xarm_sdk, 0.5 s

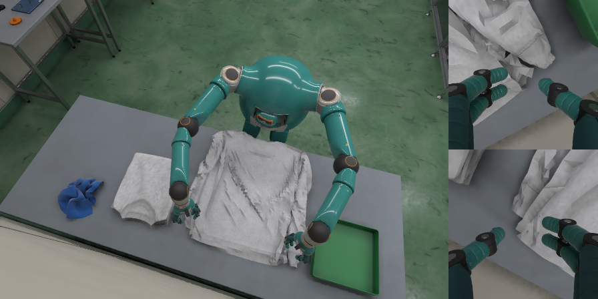R 720 -238 93, 18 8 -98, -71 70 -7, 43, tips 0 -30 146, 12 30 147, -12 30 147. L 719 237 92, 18 -9 -98, 70 71 7, 36, tips 0 27 145, 12 -26 146, -12 -27 146. Base. Camera 922 -17 1218, -45 -13 -88, -29 96 1
right.set_servo_cartesian([720.0, -238.4, 92.6, -175.7, 10.8, -134.0])
right.set_gripper_position(292)
right.move_thumb(0.0, -30.4, 145.9)
right.move_index(11.5, 30.0, 146.8)
right.move_middle(-11.5, 30.1, 146.9)
left.set_servo_cartesian([719.4, 237.1, 92.3, 175.9, 11.0, 134.4])
left.set_gripper_position(242)
left.move_thumb(0.0, 26.7, 145.0)
left.move_index(11.5, -25.9, 146.4)
left.move_middle(-11.5, -26.8, 146.1)
base.move(0.0, 0.0, 0.0)

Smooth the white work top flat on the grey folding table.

right.set_servo_cartesian([728.8, -229.1, 83.7, -179.3, 14.5, -154.5])
right.set_gripper_position(277)
right.move_thumb(0.0, -29.6, 145.9)
right.move_index(11.5, 29.3, 146.4)
right.move_middle(-11.5, 28.6, 146.5)
left.set_servo_cartesian([728.3, 233.0, 83.7, 180.3, 14.4, 155.5])
left.set_gripper_position(135)
left.move_thumb(0.0, 15.8, 142.9)
left.move_index(11.5, -17.5, 145.4)
left.move_middle(-11.5, -18.1, 145.2)
